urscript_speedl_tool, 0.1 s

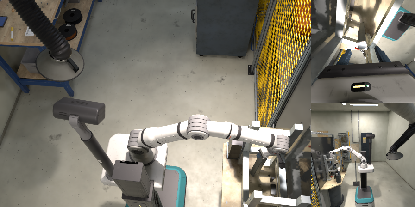R 413 1572 567, -6 98 16, -95 0 -31, 75. Camera 1944, -8 87 49, 100 10 0

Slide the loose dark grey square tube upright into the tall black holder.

speedl(in_tool([-0.005, 0.001, 0.115, -0.02, 0.01, -0.13]), a=5)
rq_move(116)
